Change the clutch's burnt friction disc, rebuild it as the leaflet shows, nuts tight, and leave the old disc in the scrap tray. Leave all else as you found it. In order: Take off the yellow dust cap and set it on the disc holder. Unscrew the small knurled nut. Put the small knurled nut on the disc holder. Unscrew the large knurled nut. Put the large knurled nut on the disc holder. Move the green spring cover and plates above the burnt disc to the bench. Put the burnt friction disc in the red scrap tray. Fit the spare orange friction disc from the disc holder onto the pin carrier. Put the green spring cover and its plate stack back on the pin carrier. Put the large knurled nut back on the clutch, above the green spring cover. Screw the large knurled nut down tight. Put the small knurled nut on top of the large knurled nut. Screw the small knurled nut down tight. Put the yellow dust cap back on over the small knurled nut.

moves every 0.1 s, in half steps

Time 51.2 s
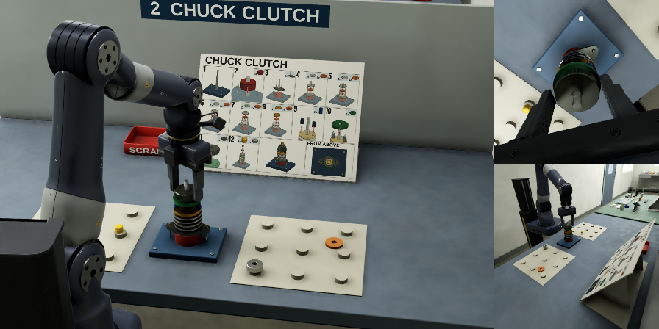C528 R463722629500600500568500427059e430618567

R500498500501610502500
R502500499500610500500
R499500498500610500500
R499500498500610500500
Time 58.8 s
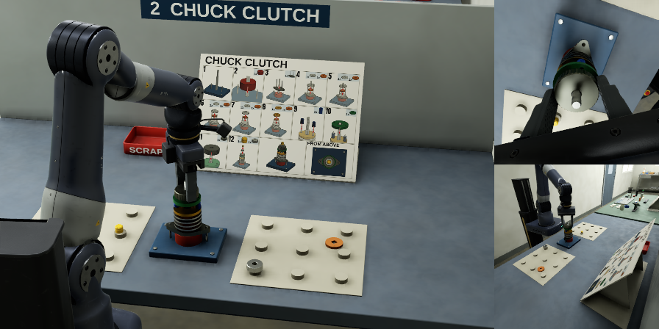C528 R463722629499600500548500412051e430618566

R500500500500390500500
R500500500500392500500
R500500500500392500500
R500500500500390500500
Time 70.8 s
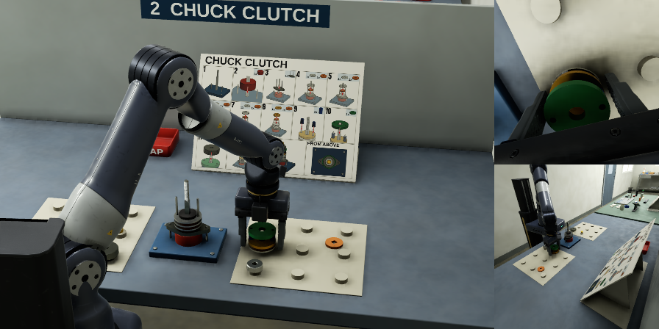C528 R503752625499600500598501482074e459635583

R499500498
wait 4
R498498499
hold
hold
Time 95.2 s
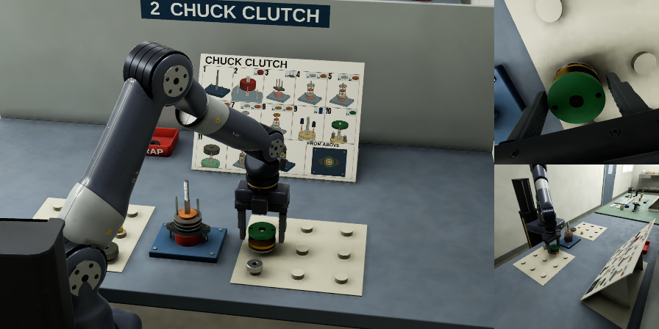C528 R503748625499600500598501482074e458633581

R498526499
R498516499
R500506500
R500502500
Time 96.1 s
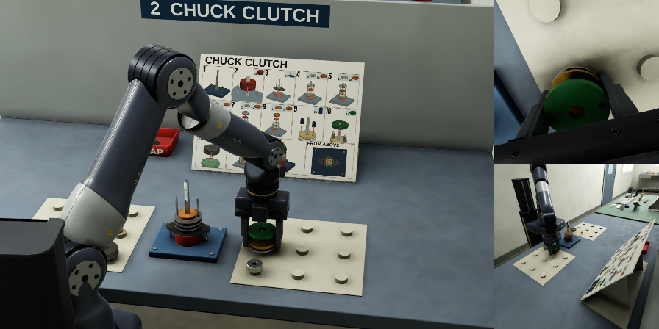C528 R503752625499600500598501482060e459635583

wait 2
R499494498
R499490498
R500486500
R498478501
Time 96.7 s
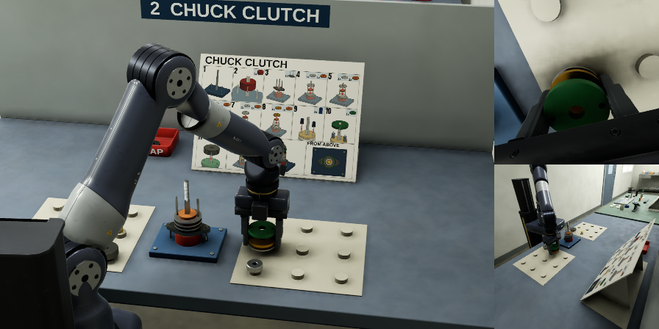C528 R503751625499600500598501482059e459635582

R496460499
R492442500
R486434502
R480432502
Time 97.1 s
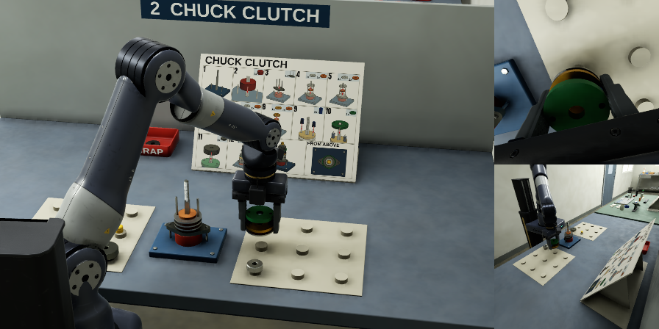C528 R502740625500600500598500482059e454630578

R471434502
R465436502
R459438504
R457442505
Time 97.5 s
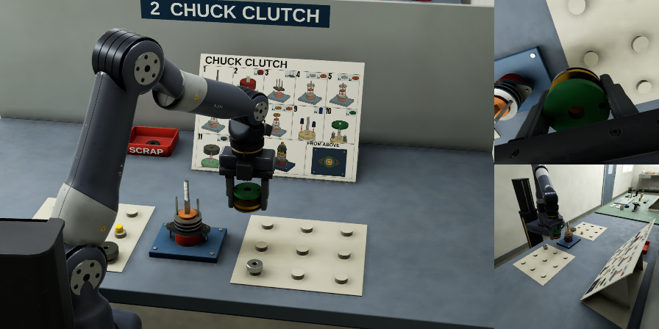C528 R496727625500600500598500482059e445624573

R454446506
R450448507500502500500
R447452506
R445454506
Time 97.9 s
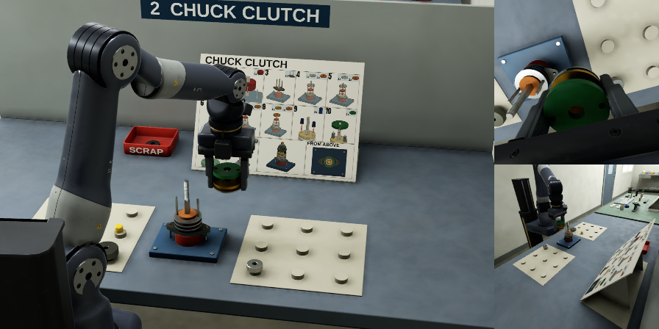C528 R485716627500600500598500481059e436620567

R442458507501500502500
R437466507
R437478507
R440490508
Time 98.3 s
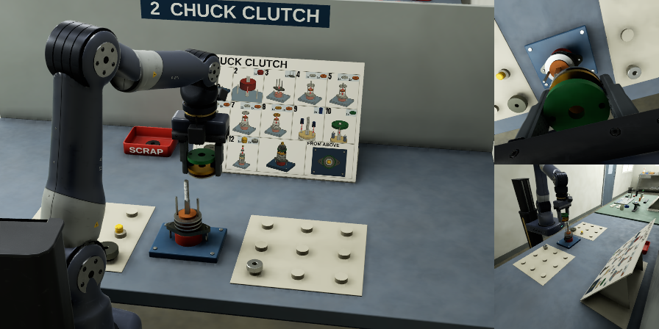C528 R472708628500600500598500481059e429617563

R454510506
R473528502
R488528502
R496520501
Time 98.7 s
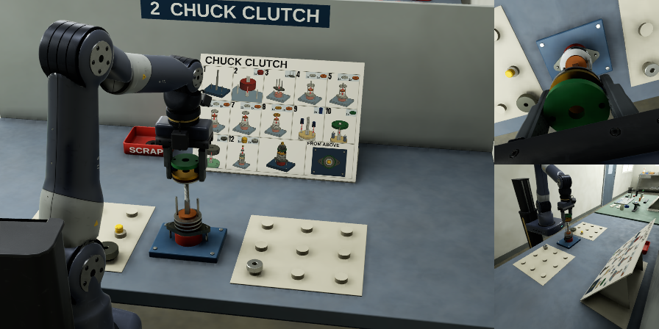C528 R463712629499600500598501481059e428617563

R500514500
R501510498
R501506498
R499504498
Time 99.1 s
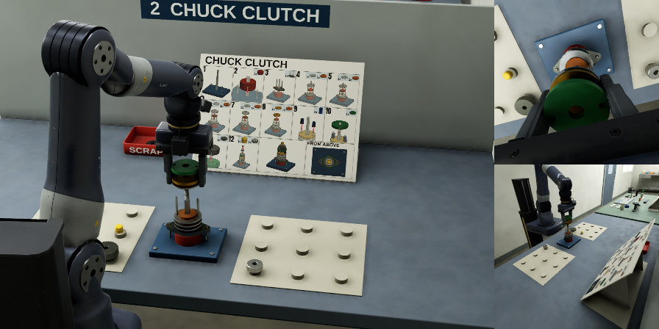C528 R463715629499600500598501481059e428618564

R500502500
hold
hold
hold
R499508498
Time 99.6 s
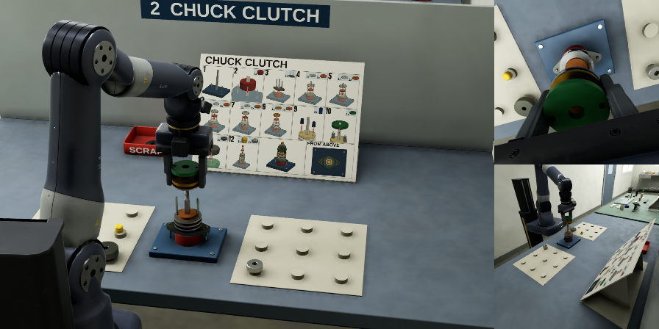C528 R463716629499600500598501481059e428618564

R499518498
R499528498
R500532500
R500528500
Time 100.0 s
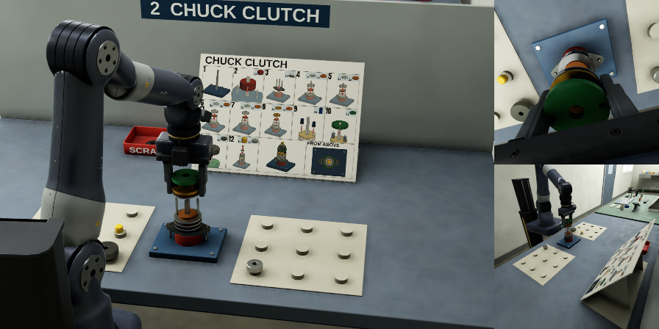C528 R463722629499600499598501481059e430619567

R499518498
R499512498
R499506498
R499502498
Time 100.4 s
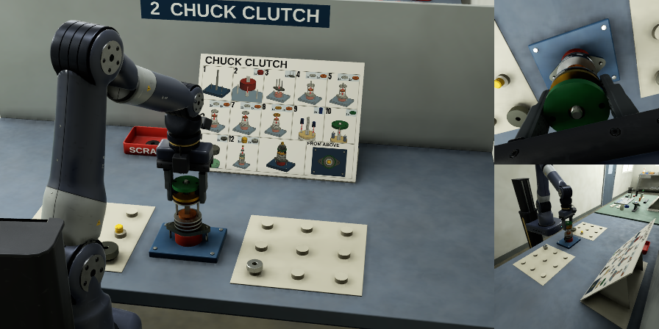C528 R463725629499600500598501481059e431619568

hold
hold
R499506498
R499514498
R500522500
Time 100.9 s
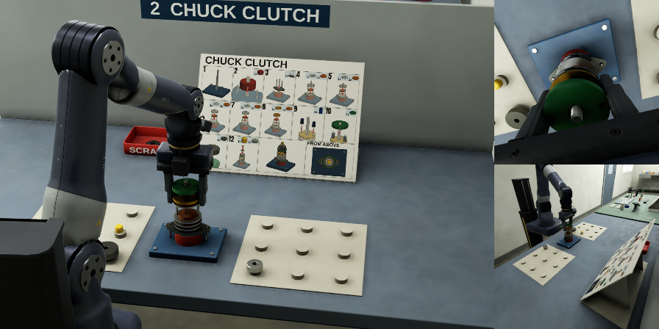C528 R463727629499600500598501481059e431619569

R499528498
R499526498
R499518498
R500512500
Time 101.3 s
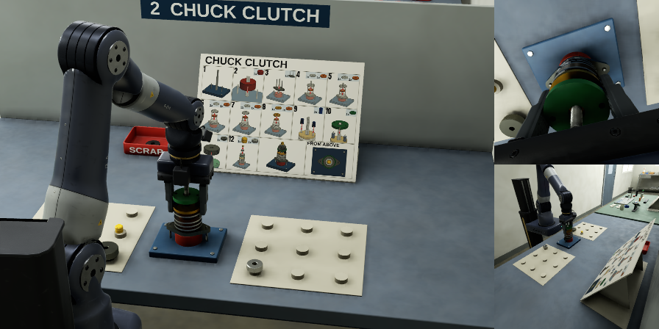C528 R463733629499600500598501481059e433621572

R500508500500500500515
hold
hold
hold
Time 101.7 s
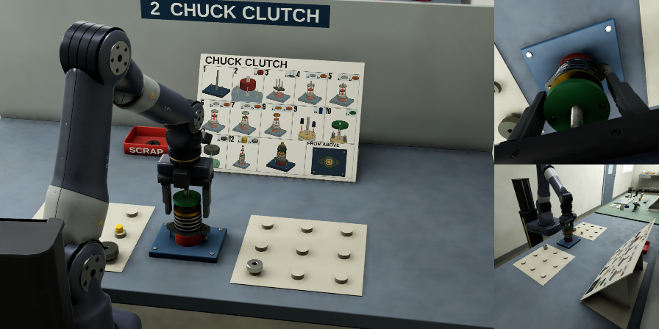C528 R463734629499600500598501481073e433621573

hold
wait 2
R499482498
R499462498
R499440498
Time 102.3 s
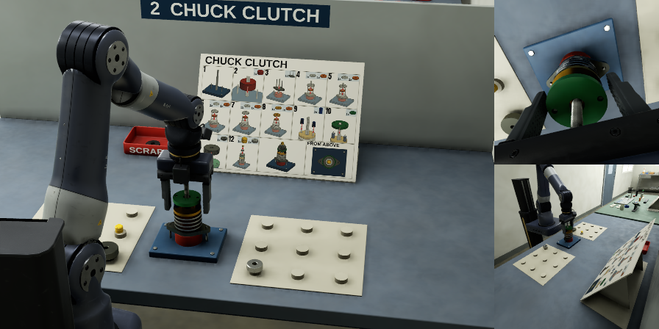C528 R463730629499600500598501481074e432620571

R502424499
R501420498
R498422499
R491430497
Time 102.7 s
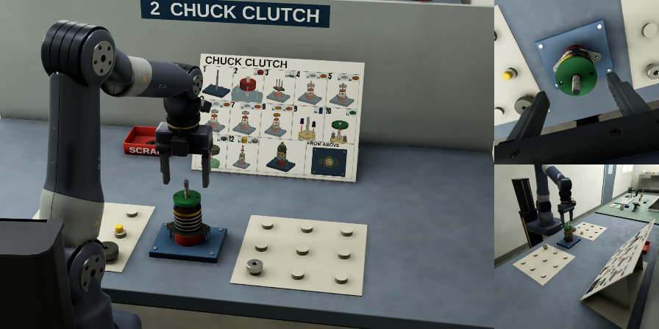C528 R463715629499600500598501481074e428617563

R479442494500496500487
R461472489500492500500
R441502485500492500500
R429532480500492500500
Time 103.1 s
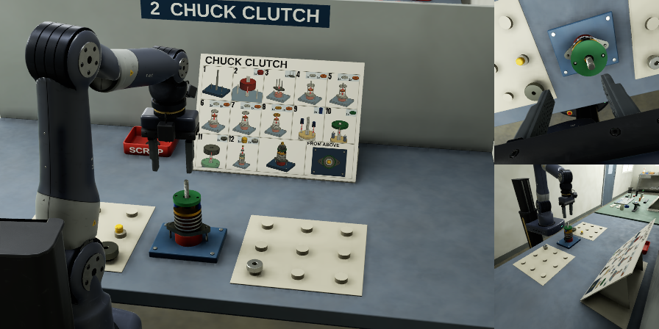C528 R457706627500600500599500485061e423616556

R422552478500490500500
R422564478501490502500
R427570479501490502500
R431572481501492502500
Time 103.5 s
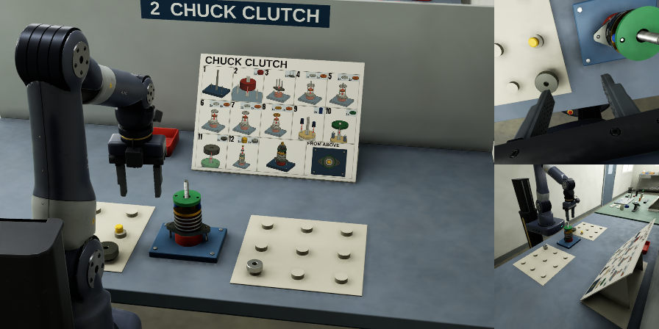C528 R438720622500600500600500493061e420615554

R431574481501492502500
R436572482500490500500
R440570483500490500500
R457552488501494502500
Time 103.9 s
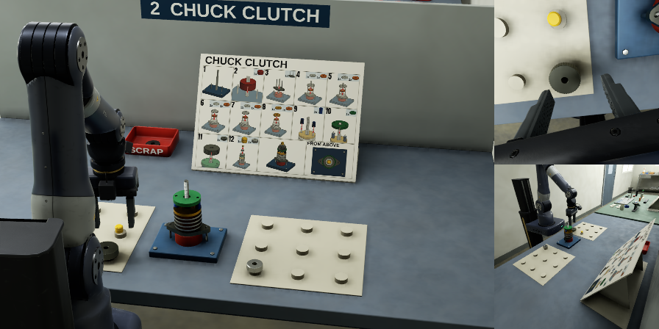C528 R424736618500600500600500500061e419616561

R472532492501496502500
R488514495
R497504497
hold
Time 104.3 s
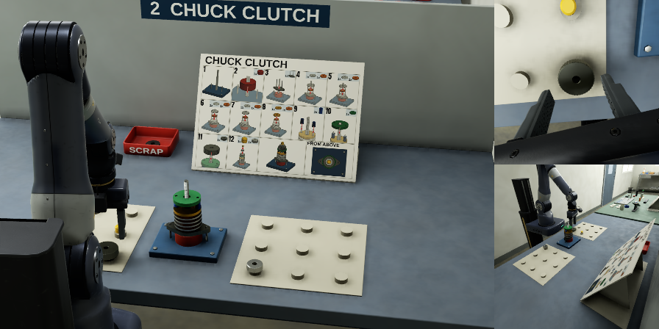C528 R420741617500600500600500502061e418617564

hold
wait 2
R502498501
hold
R502500501
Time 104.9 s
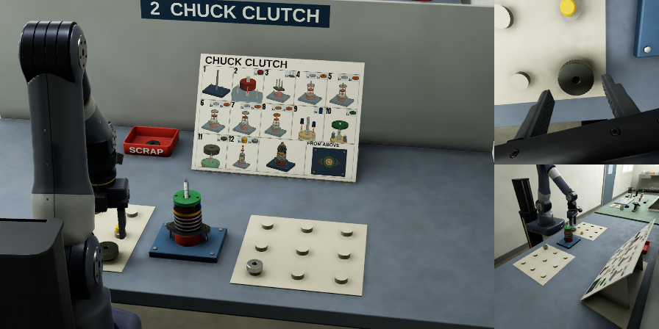C528 R420741617500600500600500502061e418617564

hold
hold
hold
R499516498
R499532498
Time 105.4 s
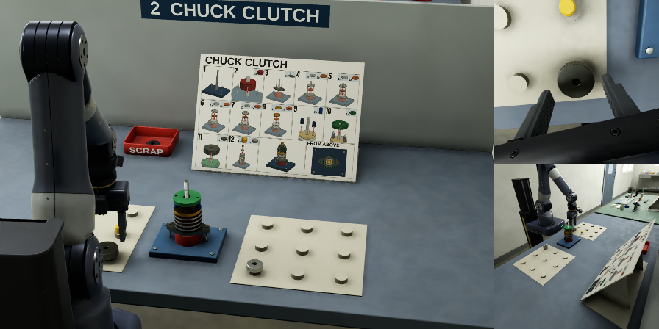C528 R420743617500600500600500502061e418617565

R500538500
R500534500
R499524498
R501514498
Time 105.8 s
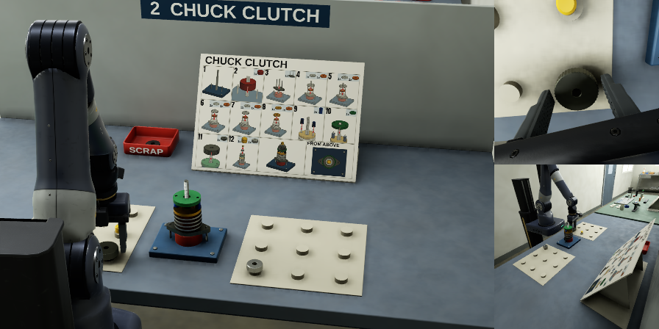C528 R420750617500600500600500502061e419619572

R502508499
hold
hold
R499498498500498500477
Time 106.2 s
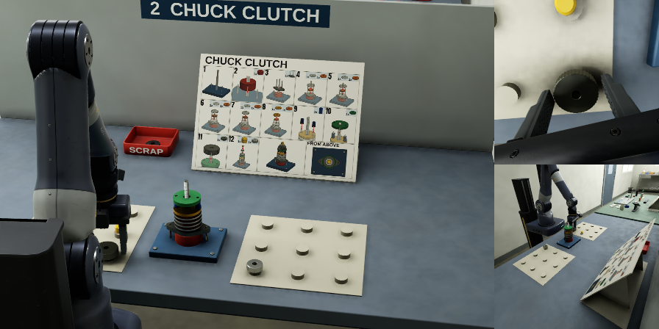C528 R420751617500600500600500502061e419620574

hold
hold
R502500499
hold
hold
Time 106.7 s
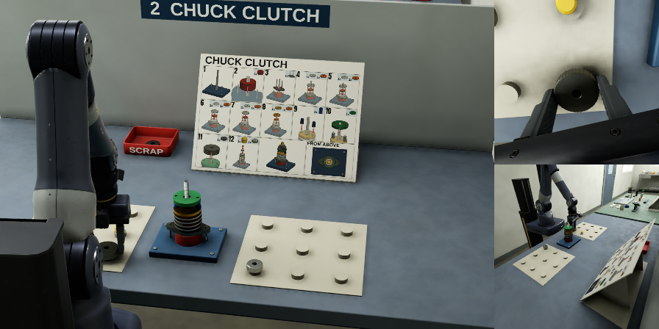C528 R420750617500600500600500502051e419620573

R500488500500486500500
R502472499500468500500
R506450500500450500500
R516432504500436500500
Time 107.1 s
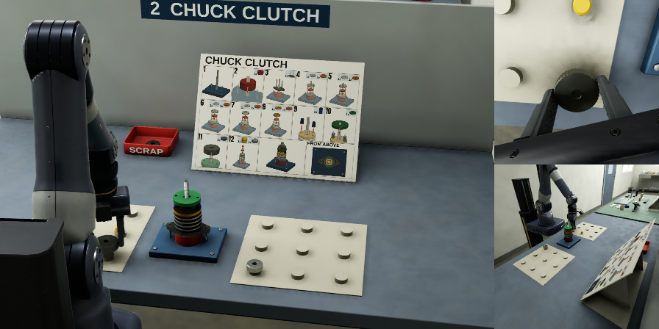C528 R421744617499600500597501525051e418618567

R530420508500432500500
R543416512500430500500
R557420514499430498500
R564426516499430498500
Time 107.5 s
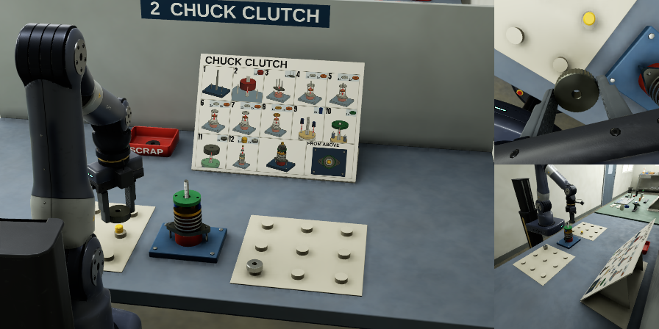C528 R430727620499600500571501571051e419615555

R570432518500430500500
R575438519500430500500
R580444522501430498500
R584450522501428498500
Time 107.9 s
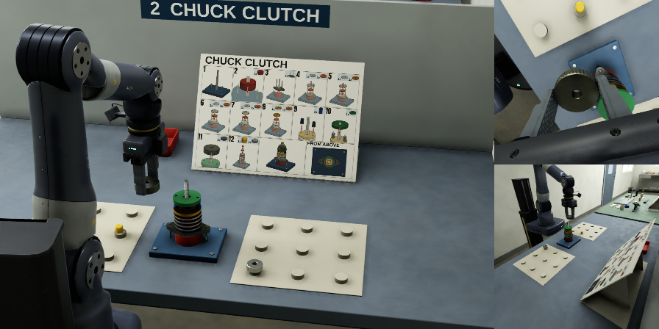C528 R446713624499600500525500597051e421615554

R582466521499430498500
R578478522499430498500
R557500516499430498500
R536518508500428500500
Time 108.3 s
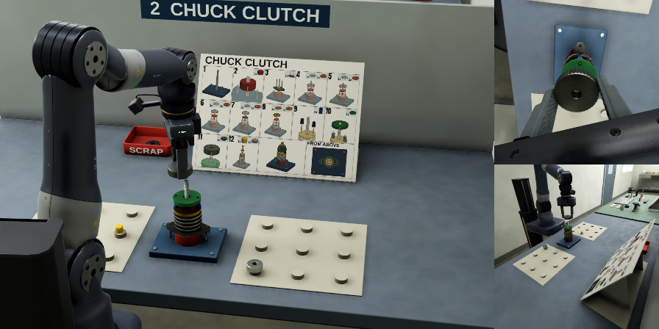C528 R462708629499600499472500596051e426617560

R516522504502428499500
R504518501502432499500
R498514499500444500500
R498510499500460500500
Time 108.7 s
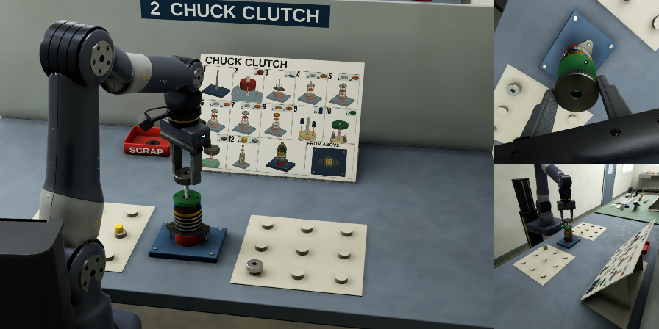C528 R463712629499600499430500571051e428617563

R500506500502480499500
R500504500500494500500
hold
hold
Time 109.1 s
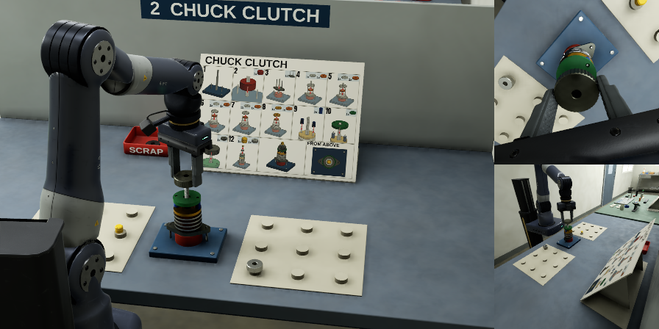C528 R463714630499600499423500564051e428617564

hold
hold
hold
R499498498
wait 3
R499508498
R501516498
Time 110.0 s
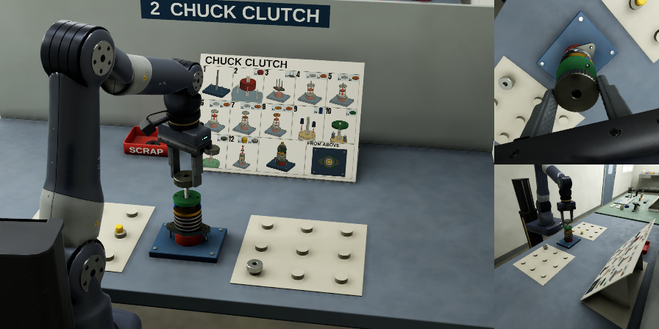C528 R463714629499600500423500564051e428617564

R501524498
R500528500
R500524500
R499518498
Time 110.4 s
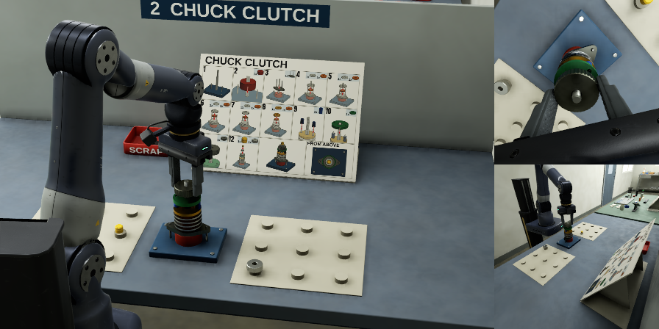C528 R463719629499600499423500564051e429618566

R499510498
R500504500502508499500
R502502499502544499500
R501500498500582500500
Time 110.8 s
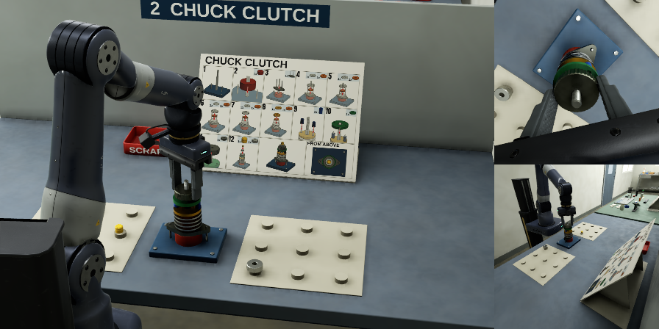C528 R463721629499600500433500574051e430618567

R501500498500598500500
R501500498500604500500
R499500498500604500500
R499500498500604500500
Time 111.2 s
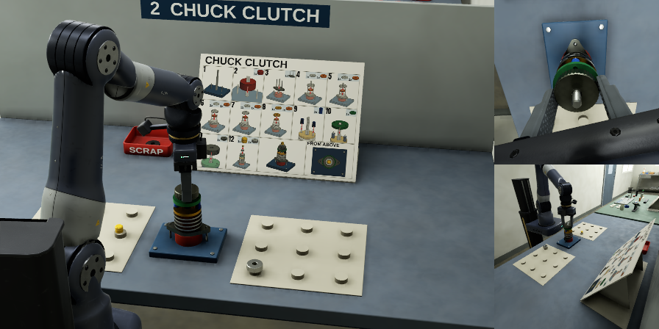C528 R463721629499600500503500600051e430618566

R499500498500604500500
R499500498500602500500
R501500498500604500500
R501500498500604500500
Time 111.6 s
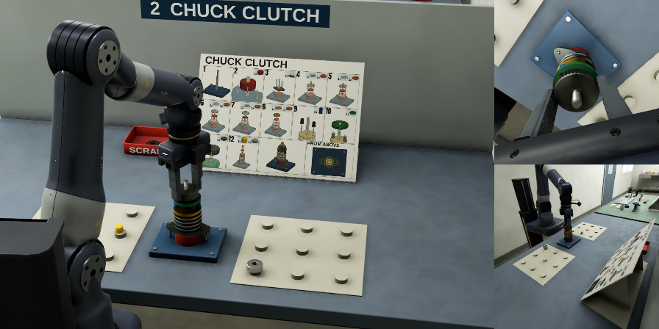C528 R463721629499600500566501575051e430618566

R501500498500604500500
R501500498500604500500
R499500498500604500500
R499502498500604500500
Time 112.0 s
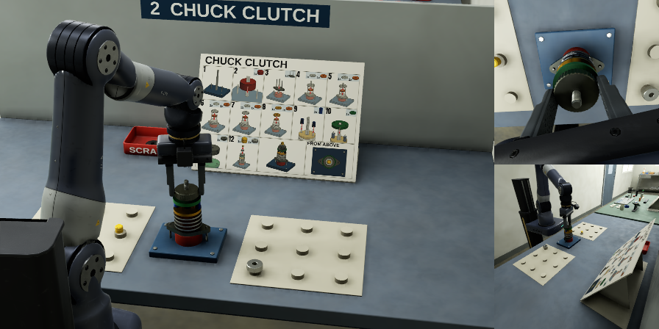C528 R463722629499600500600501496051e430618567

R499502498500602500500
R501502498500604500500
R501502498500606500500
R501502498500604500500
